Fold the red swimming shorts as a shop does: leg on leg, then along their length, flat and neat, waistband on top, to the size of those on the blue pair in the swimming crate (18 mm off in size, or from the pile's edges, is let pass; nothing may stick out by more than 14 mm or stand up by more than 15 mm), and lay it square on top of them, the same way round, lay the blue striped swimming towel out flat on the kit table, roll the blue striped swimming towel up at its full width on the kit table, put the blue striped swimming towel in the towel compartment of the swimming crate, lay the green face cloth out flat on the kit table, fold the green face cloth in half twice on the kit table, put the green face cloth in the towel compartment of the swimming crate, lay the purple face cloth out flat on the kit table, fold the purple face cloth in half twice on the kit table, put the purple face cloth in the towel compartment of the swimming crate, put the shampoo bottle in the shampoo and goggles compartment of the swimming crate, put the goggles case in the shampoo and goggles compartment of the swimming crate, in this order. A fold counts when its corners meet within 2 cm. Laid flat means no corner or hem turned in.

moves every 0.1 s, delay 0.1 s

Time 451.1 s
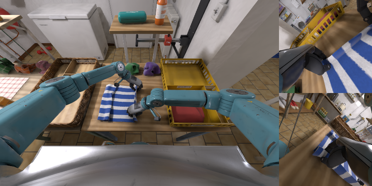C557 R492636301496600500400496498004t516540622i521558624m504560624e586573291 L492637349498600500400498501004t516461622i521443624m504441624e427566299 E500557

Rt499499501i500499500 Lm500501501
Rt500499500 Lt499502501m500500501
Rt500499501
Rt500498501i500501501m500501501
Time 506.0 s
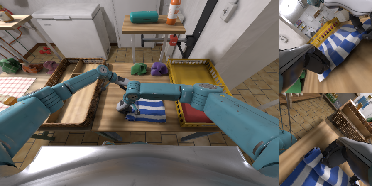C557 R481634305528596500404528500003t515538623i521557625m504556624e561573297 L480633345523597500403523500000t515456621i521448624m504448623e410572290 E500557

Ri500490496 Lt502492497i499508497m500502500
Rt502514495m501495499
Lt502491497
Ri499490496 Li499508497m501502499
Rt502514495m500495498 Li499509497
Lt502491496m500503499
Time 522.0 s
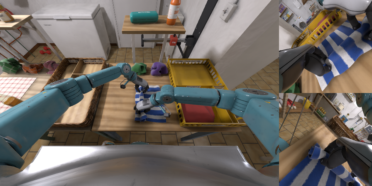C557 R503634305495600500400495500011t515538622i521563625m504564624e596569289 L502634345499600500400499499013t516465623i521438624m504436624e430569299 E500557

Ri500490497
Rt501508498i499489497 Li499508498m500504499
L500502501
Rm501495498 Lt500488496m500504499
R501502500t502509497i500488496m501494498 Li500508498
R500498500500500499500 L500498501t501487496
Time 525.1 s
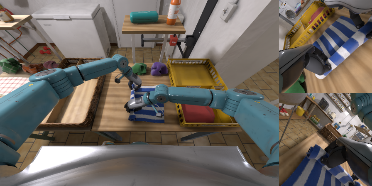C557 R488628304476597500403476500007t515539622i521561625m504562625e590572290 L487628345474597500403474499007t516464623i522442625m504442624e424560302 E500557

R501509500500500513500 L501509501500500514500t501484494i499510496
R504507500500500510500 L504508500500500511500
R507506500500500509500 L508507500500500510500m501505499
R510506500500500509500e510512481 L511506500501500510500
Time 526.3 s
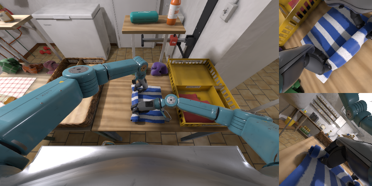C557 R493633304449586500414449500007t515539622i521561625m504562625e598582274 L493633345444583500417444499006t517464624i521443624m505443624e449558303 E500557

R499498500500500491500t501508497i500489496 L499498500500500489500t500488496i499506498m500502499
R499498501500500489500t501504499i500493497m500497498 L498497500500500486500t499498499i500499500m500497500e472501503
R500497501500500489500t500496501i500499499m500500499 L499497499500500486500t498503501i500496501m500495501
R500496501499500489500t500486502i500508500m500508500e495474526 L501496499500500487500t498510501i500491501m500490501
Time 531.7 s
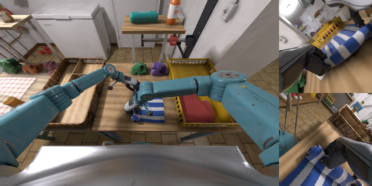C557 R491632304520598500402520500012t516537622i521562624m504564624e575562302 L490632346522597500403522500011t516463621i521437624m504436623e417573293 E500557

R503496500500500504500t501509497m500496499 L504495500500500503500t500491498i500507499m500503500
R502497500 L503496500i500508498m500504499
Rt501509498m500497500
R500500500t500507498i500494498 Lt500494499i500505499m500503500
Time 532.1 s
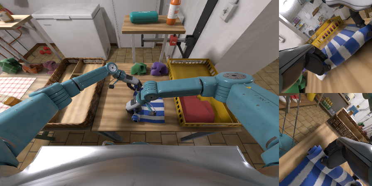C557 R492630304515599500401515500010t516537622i521561624m504563624e579562301 L492630346518598500402518499009t516463622i521439624m504438624e418571294 E500557

Rt500509497i500493498m501496499 Lt500494498
Rt501511497i500491498m501495499 Lt501489496i499509497m500504499
Rt501511496 Lt501487495i499510497m500505498
Rt501512496i499490497
Rt501513496m500495498 Li500510497
hold
Rm500495498
R499499500500500501500i500489496m500494498 L499500500500500501500
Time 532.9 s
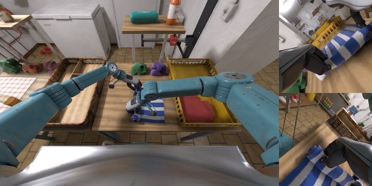C557 R493630304515599500401515500009t516537623i521561625m504561625e579562301 L492630346518598500402518499008t516463623i521440625m504440624e418571294 E500557

R495497500500500506500t501513495 L496497500500500507500m500505499
R492494500500500511500 L493494500500500513500
R491494500500500513500e511503495 L493493501500500515500t500487495
R492495500500500514500 L494494501500500516500t500486495i499510497
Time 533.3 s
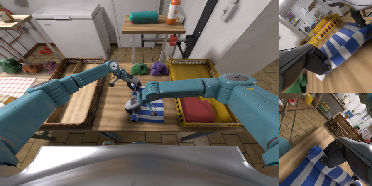C557 R490628304504600500400504500008t516538623i521561625m504561625e581563299 L489629346506600500400506499007t517463623i521440624m504441624e417568296 E500557

R494497500501500514500 L495496500500500516500
R496498500500500514500 L496498500500500515500
R498499500500500515500 L498499500500500514500t501485495m500504499
R500500500500500514500 L500499500500500514500
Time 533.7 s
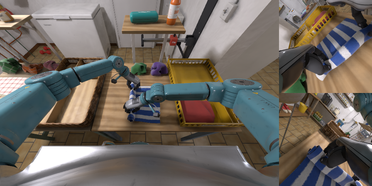C557 R487627304484599500401484500008t516538623i521561625m504561625e586565296 L486627346484599500401484499007t516464623i521441624m504441624e420561300 E500557

R503502499500500513500 L503500500500500513500
R507502499500500512500 L507502500500500512500t501484494i500510497m501504498
R511503500500500511500 L511502500500500511500
R513504500500500510500 L513503500500500510500
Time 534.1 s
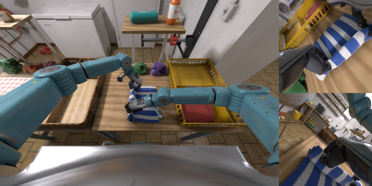C557 R488627303466594500406466500008t516538623i521561625m504561625e592567292 L488628346466594500406466499007t516464624i521442625m504442624e428558303 E500557

R513505501500500508500 L514505500500500508500m500504499
R513506500500500506500 L513506500500500506500
R512507499500500505500 L513506500500500505500
R512507500500500505500 L512506500500500505500t500483494
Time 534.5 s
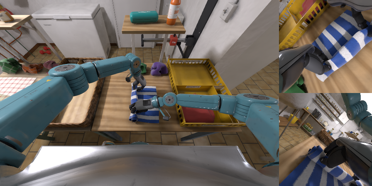C557 R493630304456590500410456500008t516538622i521561625m504561625e598572285 L493629346456590499410456499007t517464624i521442625m504442624e439557304 E500557

R510506500 L510506500
R508505499 L508506500
R506505500 L506506500i499510496
R505505500 L504505500
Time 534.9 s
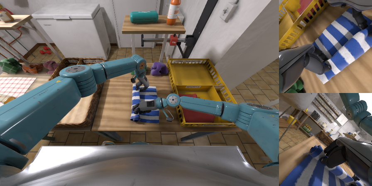C557 R497632304453588500412453500008t516538623i521561625m504561625e601576278 L497632346453588499412453499007t517464624i521441625m504442624e447558304 E500557

R503504500 L503503500
Lm500505498
hold
hold
R502501500500500495500t501511496i499490497m500495498e501487513 L501501500500500493500t501485495i499510497m500504498e488500501
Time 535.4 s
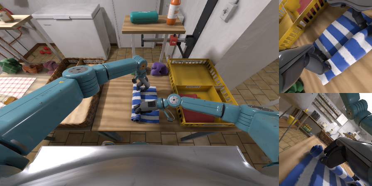C557 R498632304453588500412453500008t516538623i521560625m504561625e602577277 L498632346453588500412453499007t516464624i521441625m504442625e449558303 E500557

R505501500500500490500t500503499i500496499m500498499 L504500500500500487500t500493498i500504499m500501500
R507500500500499489500t500493501i500504500m500504500 L505499501500500485500t499506500i500495500m500493500
R509499500500500490500t500491501i500507500m500506500 L508500500500500486500t499509500i500493500m500492500
R507499500500500490500t500491501i500507501m500506501 L507500500500500487500t499510501i500493500m500493500
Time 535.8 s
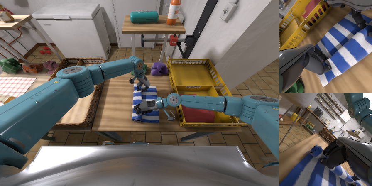C557 R500633304462593500407462500013t516534624i521561625m504562625e602570283 L500632346465594500406465499011t516465624i521438626m504439626e444559303 E500557

R503499500500500489500i500505501m500503500 L503499500500500488500t499505501i500497500m500498500
R501499500500500489500i500503501m500502500e490479519 L500499500500500489500t499504500i500498500m500499500
R501499500500500490500t499500500 L500499501500500490500i500500499
R501499500500500493500t500501500i500502500 L501500500500500493500i500501500
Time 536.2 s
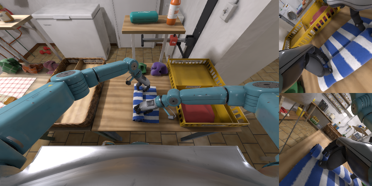C557 R503632304477597500403477500028t515525624i521568626m504569625e600560291 L502632347482598500402482499026t515474625i521432625m504433625e437563302 E500557

R500500500i500501500m500498500 Li500501500
hold
hold
R496495500499500496500t500498500i500501500m500499499 Lt500499500
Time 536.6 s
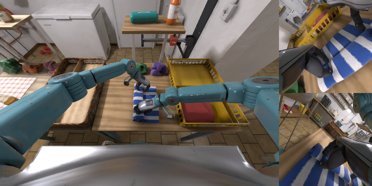C557 R503632304483598500402483500028t515526624i521569626m504570626e598559293 L503632347488599500401488499028t515476624i521433625m504433625e435564301 E500557

R492490500499500491500t500497500i500503500m500501499
R490486500500500489500t500497500i500504500m500502499 Lt500498500
R489487500501500489500t500498500i500502500m500502500
R485494500500500488500t500494500i500504500m500506501 Lt500498500
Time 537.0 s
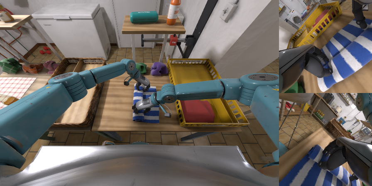C557 R501629304493600500400493500032t515524625i521571626m504570625e595557296 L503632347488599500401488499027t515475624i521433625m504433625e435564301 E500557

R481501501500500486500t500497500i500501500m500503501
R479506501500500485500t500493500i500506500m500507500 Lt501498500
R480507500500500486500t500498500i500501500m500501500
R486509499500500489500t500494500i500506500m500506500
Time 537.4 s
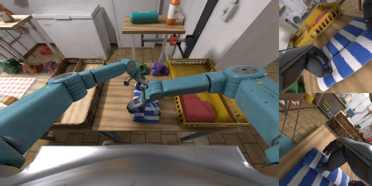C557 R494628304512599500401512500041t515519625i521575626m504575626e581556302 L503632347488599500401488499026t515474624i521433625m504433625e435564301 E500557

R493511500500500491500t500498500i500501500m500501500 L499499500500500499500t500501500i500498500m500498500
R497512500500500492500t500494500i500506500m500506500 L496495500500500496500
R497511500500500492500 L492490499500500492500t500503500i500497500m500498500
R498507500 L490487499500500490500t500504500i500497500m500498500
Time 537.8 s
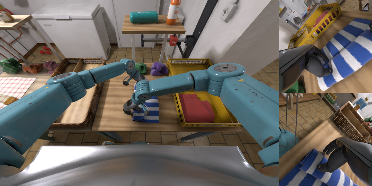C557 R491633304527596500404527500050t515514625i521579626m504579626e569556305 L502631347490599500401490499028t515474624i521432625m504431625e433564301 E500557

L489488499500500490500m500498500
L486495500499500488500t500506500i500494500m500494500
Rt501499500 L482503500499500486500t500502500i500498500m500497500
R500501500 L479507501500500486500t500507500i500493500m500493500
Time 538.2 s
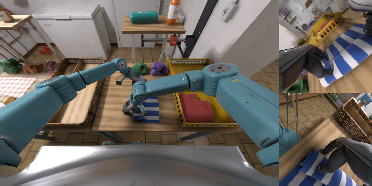C557 R490634304531595500405531500056t515511625i521582626m504583625e566557305 L498627346505600500400505499035t515478624i521428625m504428625e423567298 E500557

L480507501501500487500t500502500i500498500m500498500
L487509500500500489500t500507500i500493500m500494500
L493511500500500491500t500502500i500498500m500499500
L497512500500500493500t500505500i500495500m500495500
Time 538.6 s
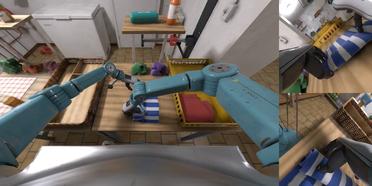C557 R490634304531595500405531500057t515511624i521582626m504583625e566557305 L491630346524597501403524499046t515483624i521422625m504422625e417573292 E500557

Ri500502500 L498512500500500494500
L499508500500500496500
L499503500500500498500
Ri500502499 Lt500502500
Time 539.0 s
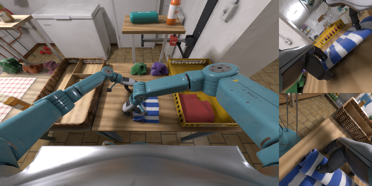C557 R490634304531595500405531500057t515511624i521582626m504583625e566557305 L490634346533594501406533499055t515488624i521418625m504418625e418577290 E500557

hold
R501501500500500499500t500502500i500498500m500497500 L501502500t500497500i500503500m501503500
R503501500500500497500t500505500i500495501m500495500 L503502500500500497500t500495500i500505500m500505500
R506501500500500494500t500507500i500492501m500492500 L506502500500500493500t500492500i500507500m500508500
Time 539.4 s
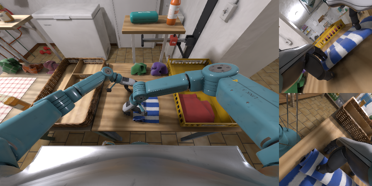C557 R491634304532595500405532500055t515512624i521582625m504581625e566557305 L490634346534594501406534499053t515487624i521419625m504419625e419577290 E500557

R508502500500500491500t500511500i500489500m500489500e491494503 L507503499500500491500t500490500i500511500m500511500
R509502500500500491500t500503500i500498500m500498500e491492503 L507503499500500491500t500497500i500502500m500501500
R507499500500500499500t501509499i500495499m500497499 L506500500499500498500t501491499i500506499m500502499
R506496501500500508500t501515497i500490498m500495498 L506497500500500506500t501485497i500510498m500505498e497492506
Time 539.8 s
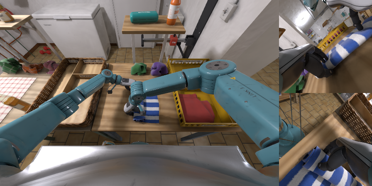C557 R494634304541591500409541500038t515520624i521573625m504573626e563555306 L493634346545589501411545499036t515477624i521427625m504427625e422580289 E500557

R506495501500500512500t501518496i499488497m500493498 L507495500500500511500t501483496i500512497m500507498
R505495500500500512500t501514496i499490498m500493499 L505495500500500511500t501487497i500510498m500506499
R505495499500500511500t501510498i500493499m500494500 L504495500500500509500t501491498i499507499m500506500
R505495500500500509500t501507498i500494499 L504494500500500508500
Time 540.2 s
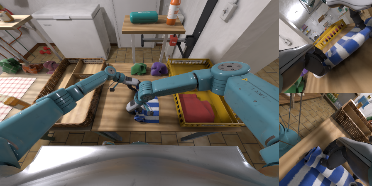C557 R496632304524597500403524500012t516536621i520562623m504565624e575555304 L495632346530595501405530499013t516463622i521437624m504434624e420575292 E500557

R505495500500500508500t501507498i500494499m500495499 L505494500500500507500t500492498i500507499m500505500
R505495500500500507500t501508498i500494499m500495499 L505495500500500506500t500491497i500508498m500505499
R503497500500500504500t501508498i500494499m500495499 L503497500500500504500t500490497i500508498m500505499
Rt501509497i500493498m500495499 Li500508498m500505499
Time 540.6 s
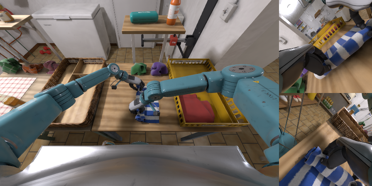C557 R497630304515599500401515500009t516537622i521560624m504562624e581556302 L496630346522597501403522499010t516463622i521439624m504437624e420572294 E500557

Rt501508498 Lt500491497
Lt500490497
Rt501510497i500492498m500495499 Lt500489496i499509497m500504498
Lt501488496
Rt501511496m500494498 Lm501505499
Ri499491497
